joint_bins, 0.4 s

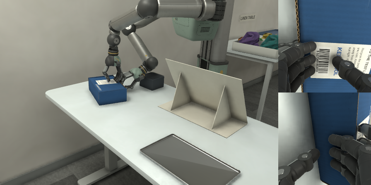R joints 67 7 -148 104 86 -86 59, 485 -22 792, 83 8 -55, 54 5 84, 14, tips 0 -17 145, 23 15 147, 0 15 147, -23 16 146. L joints 94 4 -116 79 -65 5 -8, 552 -5 847, 6 1 -100, 99 8 6, 26, tips 0 21 145, 23 -22 147, 0 -22 147, -23 -22 147. Torso joints 744. Base. Camera 837 1413 1361, -28 -88 -38, -95 30 2

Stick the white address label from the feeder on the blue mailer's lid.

128 127 127 128 129 127 128 29 128 128 128 128 128 128 128 128 128 128 128 128 130 117 125 92 127 145 107 50 128 128 128 128 129 128 128 130 127 128 131 127 128 128 128 128
